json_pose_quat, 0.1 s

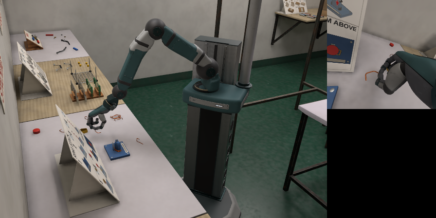R 428 -454 46, 25 6 -97, 31 -95 2, 0, tips 18 38 106, 20 51 108, 6 44 63. Base. Camera 1541 435 916, -80 -37 -47, -42 91 2
{"arm": {"position": [0.428, -0.454, 0.046], "rotation": [0.010, -0.979, -0.156, -0.131], "gripper": 0.000, "thumb": [0.018, 0.038, 0.106], "index": [0.020, 0.051, 0.108], "middle": [0.006, 0.044, 0.063]}, "base": [0.000, 0.000, 0.000]}

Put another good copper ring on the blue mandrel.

{"arm": {"position": [0.445, -0.406, 0.066], "rotation": [-0.001, -0.971, -0.190, -0.146], "thumb": [0.018, 0.043, 0.104], "index": [0.021, 0.046, 0.104], "middle": [0.006, 0.045, 0.063]}}
